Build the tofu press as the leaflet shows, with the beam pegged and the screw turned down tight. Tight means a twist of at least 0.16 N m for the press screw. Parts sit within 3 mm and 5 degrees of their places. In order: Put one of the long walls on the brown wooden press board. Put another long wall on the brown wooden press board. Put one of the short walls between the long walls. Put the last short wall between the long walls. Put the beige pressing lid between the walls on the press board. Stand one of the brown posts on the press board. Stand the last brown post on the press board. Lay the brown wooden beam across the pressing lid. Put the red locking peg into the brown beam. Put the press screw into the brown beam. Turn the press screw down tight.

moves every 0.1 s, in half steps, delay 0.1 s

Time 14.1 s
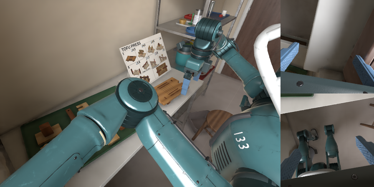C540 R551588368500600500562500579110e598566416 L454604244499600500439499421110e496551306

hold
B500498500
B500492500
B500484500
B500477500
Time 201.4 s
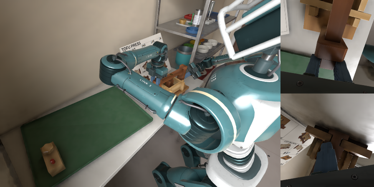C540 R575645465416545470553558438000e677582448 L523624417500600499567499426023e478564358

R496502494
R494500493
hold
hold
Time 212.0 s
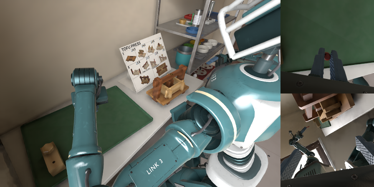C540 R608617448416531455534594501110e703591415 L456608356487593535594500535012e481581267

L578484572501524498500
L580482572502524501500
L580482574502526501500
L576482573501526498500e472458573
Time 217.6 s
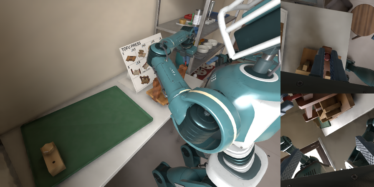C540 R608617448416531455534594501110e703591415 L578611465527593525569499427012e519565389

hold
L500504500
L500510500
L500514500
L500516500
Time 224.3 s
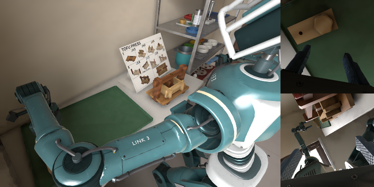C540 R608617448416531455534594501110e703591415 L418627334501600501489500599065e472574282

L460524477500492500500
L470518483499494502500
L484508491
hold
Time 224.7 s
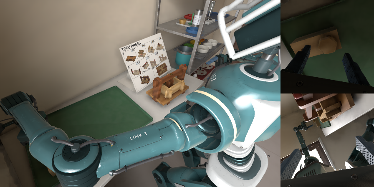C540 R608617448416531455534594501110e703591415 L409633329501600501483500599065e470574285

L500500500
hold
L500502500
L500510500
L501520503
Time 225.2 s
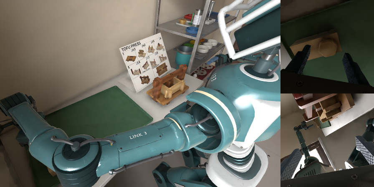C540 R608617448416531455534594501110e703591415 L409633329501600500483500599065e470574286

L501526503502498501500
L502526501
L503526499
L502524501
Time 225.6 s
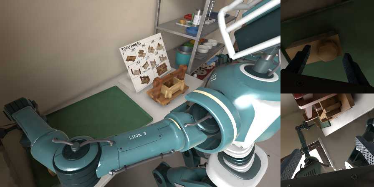C540 R608617448416531455534594501110e703591415 L409638329500600501482499598065e470575285

L502516501
hold
hold
hold
L496500498500500500487
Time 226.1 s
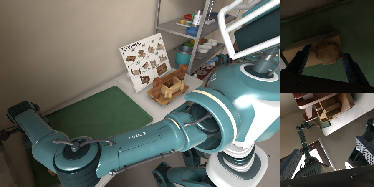C540 R608617448416531455534594501110e703591415 L409641329500600501482499598065e470575286

hold
L497502501
hold
hold
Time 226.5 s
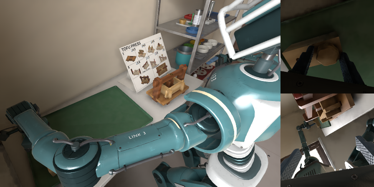C540 R608617448416531455534594501110e703591415 L409641329500600501482499598052e470575286

hold
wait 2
L498500499500500500495
hold
L500500500500500500495
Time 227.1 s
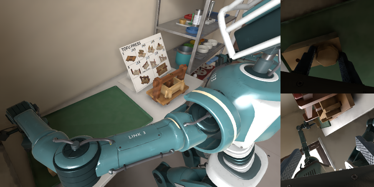C540 R608617448416531455534594501110e703591415 L409641329500600501482499598047e470575286

hold
L500500500500500500495
hold
hold
hold
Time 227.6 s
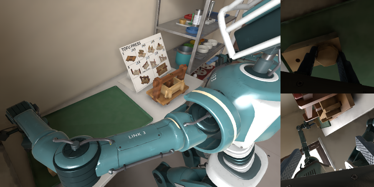C540 R608617448416531455534594501110e703591415 L409641329500600501482499598041e470575286

L500500500500500500495
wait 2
L500496500
L500492500
L502486501
L502482501
L500478500
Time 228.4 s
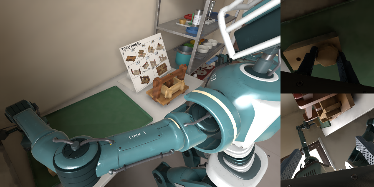C540 R608617448416531455534594501110e703591415 L409639329500600501482499598041e470575286

L498474499
L498468499
L500464500
L500462500
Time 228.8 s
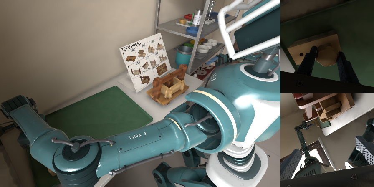C540 R608617448416531455534594501110e703591415 L409634329500600501482499598041e470574285

L500462500
L500468500
L500478500
L498488499
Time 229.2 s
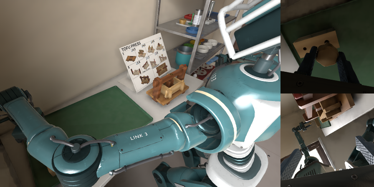C540 R608617448416531455534594501110e703591415 L409626329500600501482499598041e470573285

hold
hold
hold
L516490513
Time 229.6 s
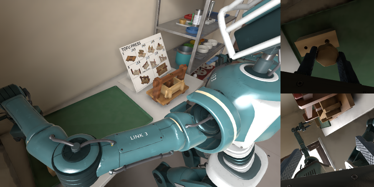C540 R608617448416531455534594501110e703591415 L408625329500600501482499598041e470573286

L534478527500498500500
R502500501 L552464541500496500500
L564458548
L572458556498496499500e503488499
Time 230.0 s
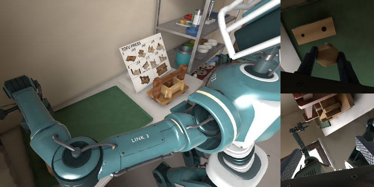C540 R608617448416531455534594501110e703591415 L416619336500600501480499598041e471573284

L576462558498494499500e500484504
L579466559501494498500e500484506
L583472561501494498500
L585478561501494498500
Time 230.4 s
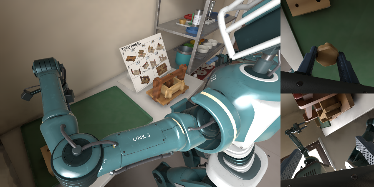C540 R608617448416531455534594501110e703591415 L433612348500600501477499597041e471570284

L587482562501492498500
L590484564501492498500
L590486566500492500500
L586488564500492500500e492470544
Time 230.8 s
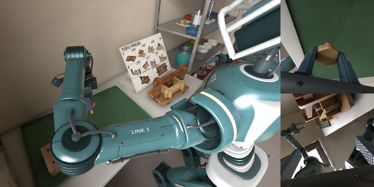C540 R608617448416531455534594501110e703591415 L451608362500600501471499596041e469566289

L584490563501492498500e494464550
L585488566501492498500e496462557
L585486566501490498500e499462565
L586486564501490498500
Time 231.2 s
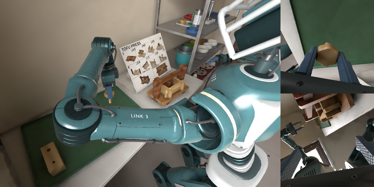C540 R608617448416531455534594501110e703591415 L470605376500600500465499594041e468559300

L586486560501492498500
L588486560500492500500
L587488562500492500500
L589488563501492498500
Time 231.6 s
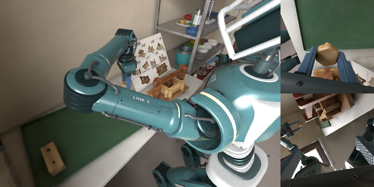C540 R608617448416531455534594501110e703591415 L490602391499600500458500591041e470550320

L589486563501492498500e529462581
L589482563500492500500
L587482562502492501500
L582486562503492499500
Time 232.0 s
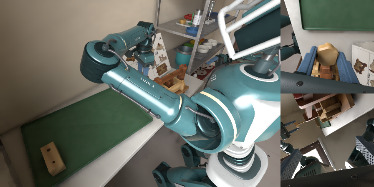C540 R608617448416531455534594501110e703591415 L507599404500600500453500588041e475544334

L578490563501492498500
L576494562500492500500
L575498559500492500500
L571502558501492498500
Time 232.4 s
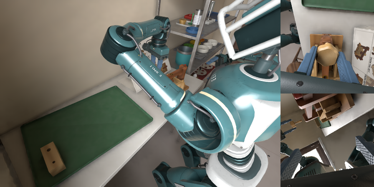C540 R608617448416531455534594501110e703591415 L524597417499600500448500585041e484540351

L569504557503492499500
L565504557502494501500
L563504557502494501500
L556508547500494500500
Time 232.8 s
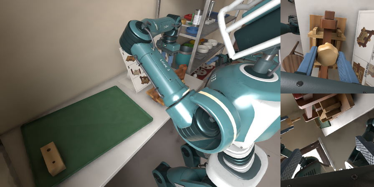C540 R608617448416531455534594501110e703591415 L538598430500600500444500583041e497540366

L547512537
L539520531501498498500
L532524526503498499500
L523522518502498501500
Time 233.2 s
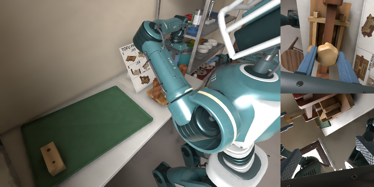C540 R608617448416531455534594501110e703591415 L549602439500600500441500581041e508543376

L513518510
L505510504
hold
hold
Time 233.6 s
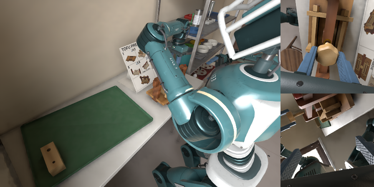C540 R608617448416531455534594501110e703591415 L550604440500600501441499580041e510544378

L500502500
L497506501
L496508500
L497506501
L500504500
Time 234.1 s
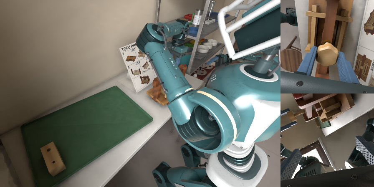C540 R608617448416531455534594501110e703591415 L550605440500600501441499580041e509545378

hold
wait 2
L498502499
L498504499
L500504500
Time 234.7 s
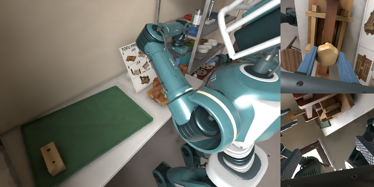C540 R608617448416531455534594501110e703591415 L550606440500600501441499580041e509545378

L500504500
L500504500
L500506500
hold
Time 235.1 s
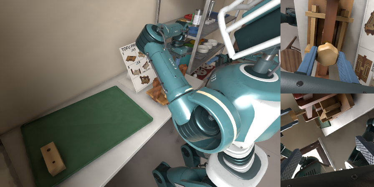C540 R608617448416531455534594501110e703591415 L550607440500600501441499580041e509545378

hold
hold
L500502500
L500506500
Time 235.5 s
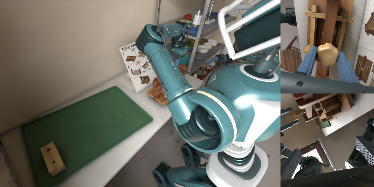C540 R608617448416531455534594501110e703591415 L550607440500600501441499580041e509545378

hold
hold
L499504502500528500500
L499504502500558500500
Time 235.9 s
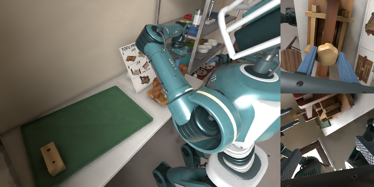C540 R608617448416531455534594501110e703591415 L550608440500600501441499581041e509545378

L499504502500570500500
L499504502500572500500
L499504502500572500500
L499504502500572500500
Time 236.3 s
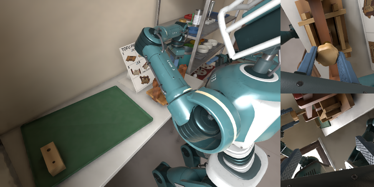C540 R608617448416531455534594501110e703591415 L550608440500600501483499599041e508548379

L499504502500572500500
L499504502500572500500
L499504502500572500500
L497504501500570500500
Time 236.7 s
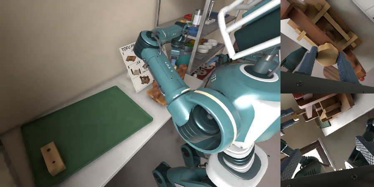C540 R608617448416531455534594501110e703591415 L550608441501600500535499594041e507551379

L497504501500570500500
L499504502500566500500
L499504502500544500500
hold
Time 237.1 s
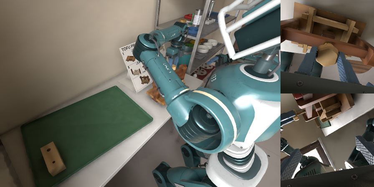C540 R608617448416531455534594501110e703591415 L550608441501600500576499565041e506554380

hold
hold
L499504502500542500500
L499504502500584500500
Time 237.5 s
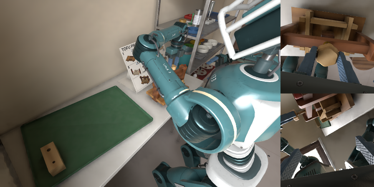C540 R608617448416531455534594501110e703591415 L550608441501600500580499559041e506554380

L499504502500600500500
L500504500502602501500
L500504500502604501500
L500504500500604500500
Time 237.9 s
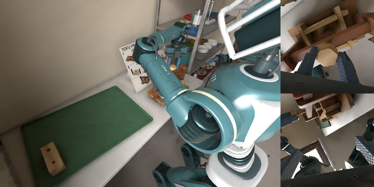C540 R608617448416531455534594501110e703591415 L550608441501600499600499496041e505557381

L501504503500602500500
L501504503500604500500
L500504500500604500500
L500504500500602500500
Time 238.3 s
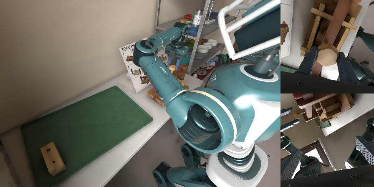C540 R608617448416531455534594501110e703591415 L550609441500600499570499429041e505560382

L499504502500604500500
L500504500500604500500
L500504500500604500500
L500504500500602500500
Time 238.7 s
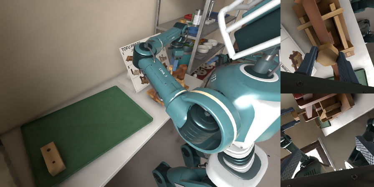C540 R608617448416531455534594501110e703591415 L551609441500600499502499400041e504562382

L500504500500602500500
L500504500500604500500
L500504500500604500500
L498502499500604500500
